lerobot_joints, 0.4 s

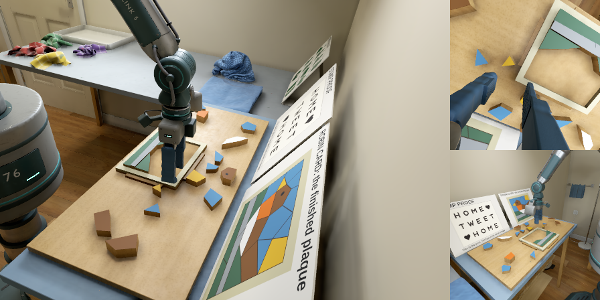R joints -27 38 108 0 34 3, 499 239 86, 0 0 -100, -41 91 0, 52. Torso joints 255. Camera 887 -199 554, -41 71 -58, 83 55 9
{"j1.pos": -27.1, "j2.pos": 38.2, "j3.pos": 108.1, "j4.pos": -0.3, "j5.pos": 33.6, "j6.pos": 3.0, "grip.pos": 57, "t1.pos": 255.0}

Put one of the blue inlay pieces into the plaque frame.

{"j1.pos": -26.1, "j2.pos": 40.2, "j3.pos": 103.6, "j4.pos": -0.3, "j5.pos": 35.7, "j6.pos": -18.9, "grip.pos": 57, "t1.pos": 255.0}
